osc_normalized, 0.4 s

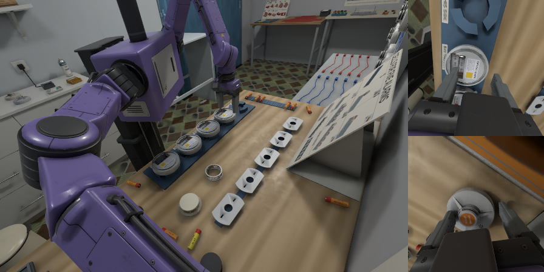R 465 -649 32, 5 13 -99, 21 -97 -12, 86. L 355 13 85, 0 0 -100, 87 -50 0, 64. Base. Camera 435 -666 485, -23 75 -62, 97 19 -13

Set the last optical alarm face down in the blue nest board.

[-0.004, 0.003, -0.019, 0.004, 0.001, 0.001, -0.90, -0.002, 0.000, 0.021, 0.000, 0.000, 0.000, -0.36, 0.000, 0.000, 0.000]
